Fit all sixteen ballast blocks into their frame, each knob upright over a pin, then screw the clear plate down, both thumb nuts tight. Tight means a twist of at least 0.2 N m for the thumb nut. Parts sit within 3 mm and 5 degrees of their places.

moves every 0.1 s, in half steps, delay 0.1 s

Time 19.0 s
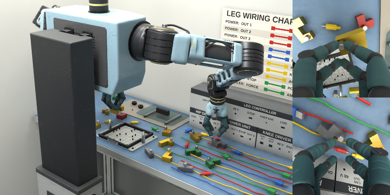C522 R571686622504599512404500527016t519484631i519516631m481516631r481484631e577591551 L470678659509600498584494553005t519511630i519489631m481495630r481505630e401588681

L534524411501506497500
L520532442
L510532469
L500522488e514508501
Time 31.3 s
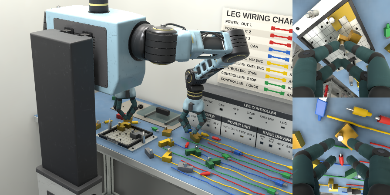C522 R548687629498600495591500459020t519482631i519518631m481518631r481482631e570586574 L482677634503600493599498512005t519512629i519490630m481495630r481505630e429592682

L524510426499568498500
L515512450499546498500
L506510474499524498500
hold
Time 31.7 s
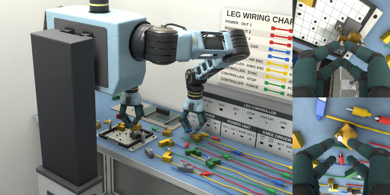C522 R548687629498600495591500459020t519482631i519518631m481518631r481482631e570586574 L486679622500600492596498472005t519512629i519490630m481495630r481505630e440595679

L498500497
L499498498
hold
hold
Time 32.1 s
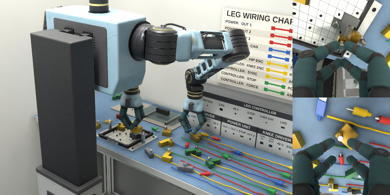C522 R548687629498600495591500459020t519482631i519518631m481518631r481482631e570586574 L487679621501600492595497470005t519512629i519490630m481495630r481505630e440595679

hold
hold
R497498499 L498498501
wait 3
R498510501 L497502499498502501500
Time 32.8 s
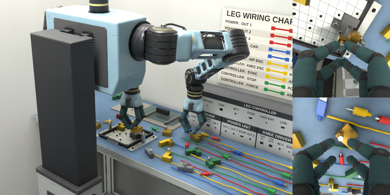C522 R548686629498600495591500459020t519482631i519518631m481518631r481482631e570586574 L487679622501600492595497470005t519512629i519490630m481495630r481505630e440595679

R498520501t500504499i500494498m500493498r500506498 L495506499498504504500
R498524501t500502500i500498500m500498500r500502500 L495514499498504504500e504500500
R497520499t500504499i500493498m500492498r500507498 L497520499e505506497
R497512499t500499501i500502501m500501501r500498501 L499520498e505506497
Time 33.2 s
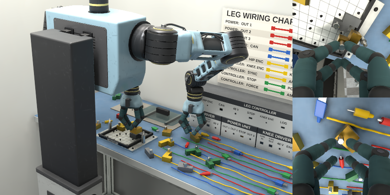C522 R548690630498600495591500459014t519484630i519515630m481514630r481485630e568589575 L486681622499600491595498468005t519512629i519490630m481495630r481505630e441595679

Rt500499501i500501501m500502501r500498501 L497514499
L497510499
Ri500501501 L497510499
L498512501
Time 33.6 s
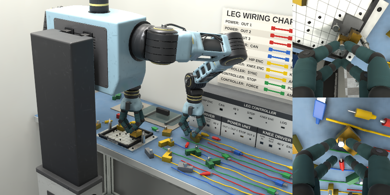C522 R548691630498600495591500459016t519484631i519516631m481515631r481484631e568589575 L486684622498600491595498468005t519512629i519490630m481495630r481505630e441596678

L498514501500498500500
L498514501
L498512501
hold
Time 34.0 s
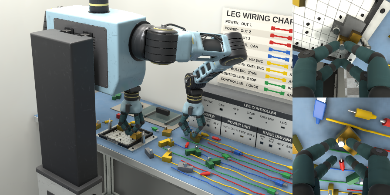C522 R548691630498600495591500459016t519484631i519516631m481515631r481484631e568589575 L486687622498600490595499469005t519512629i519490630m481495630r481505630e441598678

L499502498
hold
hold
Rt500506500i500495500m500495500r500505500 L501498497500498500500
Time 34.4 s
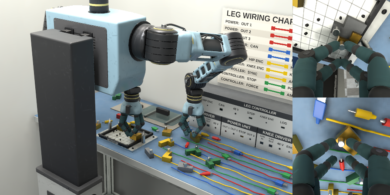C522 R548691630498600495591500459016t519484631i519516631m481515631r481484631e568589575 L486688622498600490595499469005t519512629i519490630m481495630r481505630e441598678

R498500497
Rt500506500i500495500m500495500 L501502497501498502500
Rt500501500i500499500m500495500r500505500 L501504497
Rm500495500r500505500 L499506498
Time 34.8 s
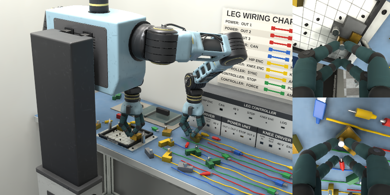C522 R548691630498600495591500459009t519488632i519513632m481510631r481489631e568589575 L486688622498600491595499470005t519512629i519490630m481495630r481505630e442599677

Rm500495500 L499506498
R499500498m500496500r500505500
Rt500507497i500492497m500493497r500506497 L499502498
Rt500515493i500479490m500481489r500518490
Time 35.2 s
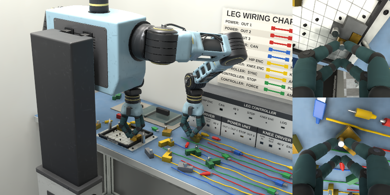C522 R548691630498600495591500459007t519489631i519512631m481506631r481493631e568589575 L486689622497600491595500470005t519512629i519490630m481495630r481505630e442599677

Rt500522488i500468481m500471480r500528481
Rt500523487i500466479m500470478r500530479
Ri500467479 Lt500485493i500524487m500522486r500477486
L499498498500498500500t500495498i500509496m500508496r500492496
R499498498500498500500 Lt500501500i500499500m500499500r500501500
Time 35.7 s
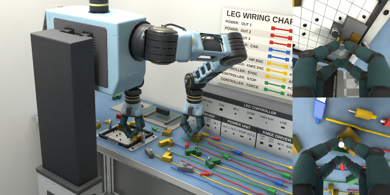C522 R548691630498600495591500459005t519490630i519511631m481504630r481495630e568589575 L486689622497600491596500470007t519512630i519490630m481494630r481506630e442599677

Lt500503500i500497500m500497500r500503500
R499498498500500500500 Lt500504500i500496500m500496500r500505500
hold
R499494498 L499496498i500497500m500495500r500505500
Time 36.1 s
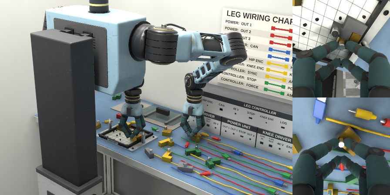C522 R548691630498600495592500460005t519490630i519511631m481504630r481495630e568589575 L486689622498600491596500471014t519516630i519486630m481491630r481510630e442599677

R499490498 L499488498i500497500m500493500r500507500
R499484498 L498478501t500500501m500493501r500506501
R495476499502504499500 L495470515500496500500t500501501i500498501r500505501
R488466500502510499500 L489470534500490500500m500497501
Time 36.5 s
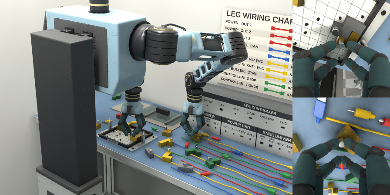C522 R548689630498600495591500459005t519490630i519511631m481504630r481495630e569588575 L486686623498600491596500471018t519517631i519483631m481484631r481516631e441597678

R468452505500530500500 L483480570502478499500
R449444508497550499500t500521489i500466478 L475490602502466499500i500499500
R428452516497570499500e485478527 L471498630502458499500m500499500r500501500
R417470520497582499500e475488540 L469500642500454500500
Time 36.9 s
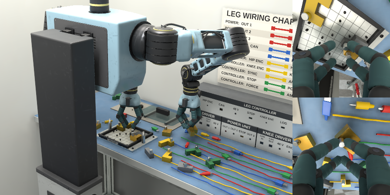C522 R541681631497600495577500436005t519490630i519511631m481504630r481495630e569583576 L483683639500600491599499489019t519517631i519482631m481483631r481517631e427593682

R413486522497590499500 L469500647503452501500
R413494522497592502500 L470500649503450501500
R415498521497594502500 L470500649503450501500e446480499
R418498522497594502500 L470498649503452501500
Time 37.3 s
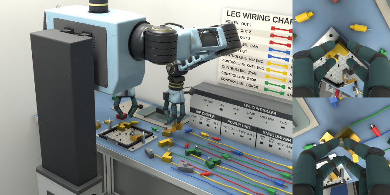C522 R523679637494600496524497403005t519490630i519511631m481504630r481495630e563584583 L478684670503600491597499524020t519518631i519482631m481482631r481518631e413588683

R421498523498594501500 L469498651503452501500
R423496523499594503500 L469498651503452501500
R423496523499594503500 L469498651504452502500
R427496521499594503500 L468498650504452502500
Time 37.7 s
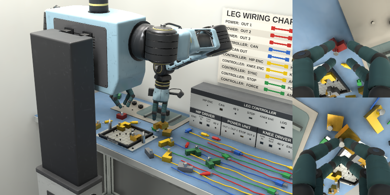C522 R509679642491600499466496406005t519490630i519511631m481504630r481495630e557586590 L472684698504600493586500551020t519518631i519482631m481482631r481518631e408587682

R430498519499592503500 L470498649504452502500
R432498518500592504500e461506529 L471498650503452501500
R432498518500592504500 L471502646503452501500
R434496517502594503500 L472508636505456501500
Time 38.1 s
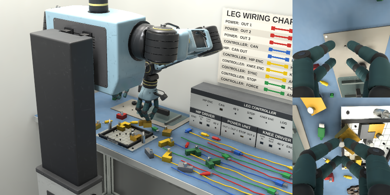C522 R498679646491599504425495434005t519490630i519511631m481504630r481495630e550587595 L468684722505600494569501572020t519518631i519482631m481482631r481518631e413590683

R436496514502590503500 L477514605505466501500
R443496510502584503500 L487516570504476502500
R455496505501566502500 L494512534
R469496502501548502500
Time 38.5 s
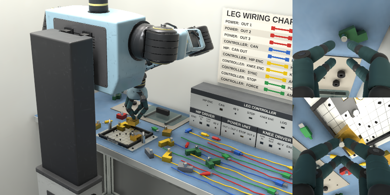C522 R488679649493599509402495480005t519490630i519511631m481504630r481495630e543589599 L465686738505600496556501583020t519518631i519482631m481482631r481518631e426597681

R483496498501526502500
R494498497 L501498495503500501500
Rt499520490i500466477
hold
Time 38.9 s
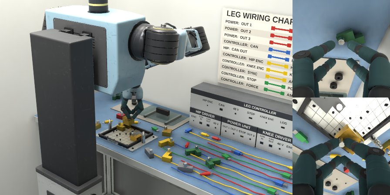C522 R486679649493599510401494491005t519490630i519511631m481504630r481495630e542589600 L465687738505600497556500583020t519518631i519482631m481482631r481518631e426597681

hold
hold
hold
L499496494
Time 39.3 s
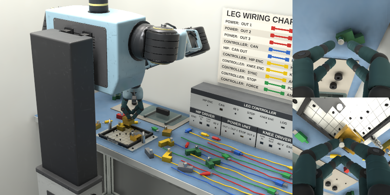C522 R486679649493599510401494491005t518490630i519511631m481504630r481495630e542589600 L465687738505600497556500583020t519518631i519482631m481482631r481518631e426597681

R501496495 L499494491
hold
hold
hold
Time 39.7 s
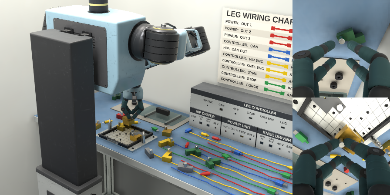C522 R486679649493599510401494491005t518490630i519511631m481504630r481495630e542589599 L465686738505600497556500583020t519518631i519482631m481482631r481518631e425597681

R502500496498502504500 L501508497i500501500
R503506498495506507500 L499518498t500497499i500506498m500506498r500494498
R503514498 L501522497t500501500i500501500m500501500r500499500
R502518496 L500520496t500496499i500507498m500507498r500493498
R500518496 Lt500492497i500512495m500512495r500488495
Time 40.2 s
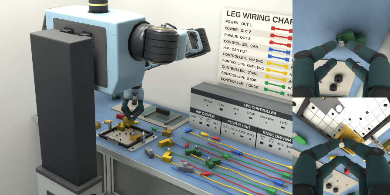C522 R486681649490599508401491494005t518490630i519511631m481504630r481495630e542591599 L465690738505600497556500583016t519517630i519485630m481485630r481515630e429600680

R500512496 Lt500489496i500515494m500515494r500485494
Lt500502502i500496502m500495502r500505502
R501500497 L499498494t500504502i500493503
Lt500504502
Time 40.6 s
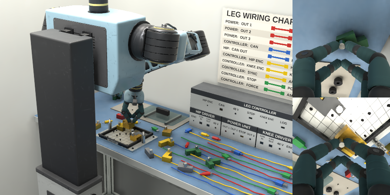C522 R486683649490599508401491494005t518490630i519511631m481504630r481495630e542593599 L465691738505600497556500583011t519514630i519488630m481491629r481509629e430601680

L499498494
Rt501520490i500465476 Li500499500
Lt500496500i500506499m500504500r500496500
L500498496t500495500
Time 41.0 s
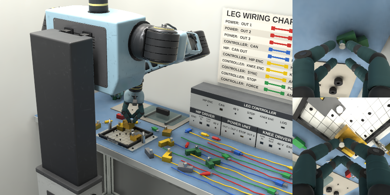C522 R486684649490599508401491494005t519490630i519511631m481504630r481495630e542593599 L465691738505600497556500583017t519516631i519483632m481484631r481516631e430601680

R499498498 L501498497t500495500i500506500
R499502498502500499500 Lt500501500i500505500m500504500r500496500
R500506496 Lt500501500i500500499m500504501r500496501
R500506496 Li500500499m500504500r500496500
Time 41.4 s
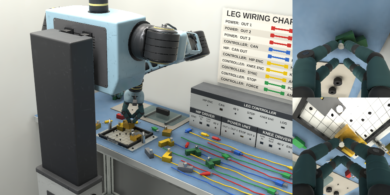C522 R486684649491599509401491494005t519490630i519511631m481504630r481495630e541593599 L465691739505600497556500583010t519513631i519487632m481490631r481510631e431601679

Lm500505500r500495500
Lt500496499i500506498m500506498r500495498
Lt500488495i500519492m500517491r500483491
Lt500480490i500530483m500527482r500473482
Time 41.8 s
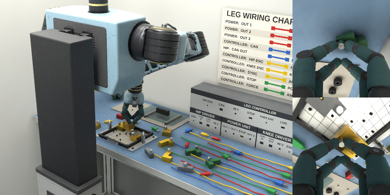C522 R486685649491599509401491494005t519490630i519511631m481504630r481495630e541593599 L465691739505600497556500583008t519511631i519488631m481494631r481506630e431601679

L499498494t500479488i500533479m500529479r500470479
R499500498504496500500 Lt500485492i500525486m500522486r500478486
R499502498507492500500 Lt500491497i500516493m500513493r500487493
R498506497 Lt500492497i500515493m500512494r500488494
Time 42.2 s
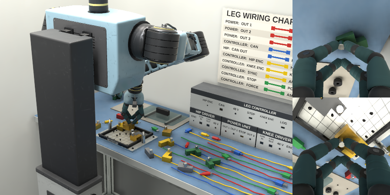C522 R486685649491599511401492491005t519490630i519511631m481504630r481495630e541593599 L465691739505600497556500583006t519511630i519489631m481495630r481506630e431601679

R501508497
hold
hold
Lt500490496i500517492m500514492r500485492
